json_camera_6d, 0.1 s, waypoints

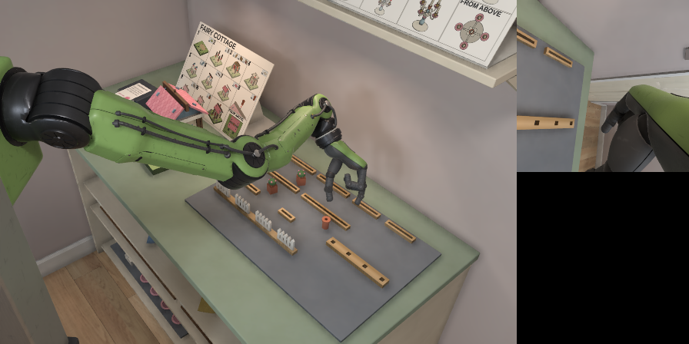R 209 62 1223, -12 99 2, 99 12 7, 36, tips 15 10 124, 15 78 126, 6 44 74, -10 40 66. Base. Camera 1859, 1 -77 -64
{"arm": {"position": [0.209, 0.062, 1.223], "rotation": [-0.068, -0.026, 0.997, 0.990, 0.120, 0.071], "gripper": 0.036, "thumb": [0.015, 0.010, 0.124], "index": [0.015, 0.078, 0.126], "middle": [0.006, 0.044, 0.074], "ring": [-0.010, 0.040, 0.066]}, "base": [0.000, 0.000, 0.000]}

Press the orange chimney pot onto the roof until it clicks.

{"arm": {"position": [0.211, 0.069, 1.247], "rotation": [-0.032, -0.110, 0.993, 0.997, 0.070, 0.040], "gripper": 0.032, "thumb": [0.015, 0.011, 0.124], "index": [0.015, 0.077, 0.126], "middle": [0.006, 0.044, 0.074], "ring": [-0.010, 0.040, 0.066]}, "base": [0.000, 0.000, 0.000]}
